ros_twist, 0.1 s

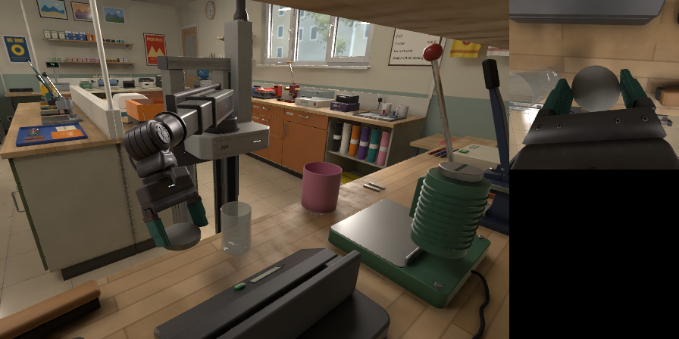R 575 -397 114, 48 10 -87, 21 -98 0, 77. Camera 1009 -558 414, -74 57 -36, 61 79 2

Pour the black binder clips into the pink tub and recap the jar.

twist: {linear: {x: 0.000, y: 0.000, z: 0.000}, angular: {x: 0.00, y: 0.00, z: 0.00}}
gripper: {position: 0.067}
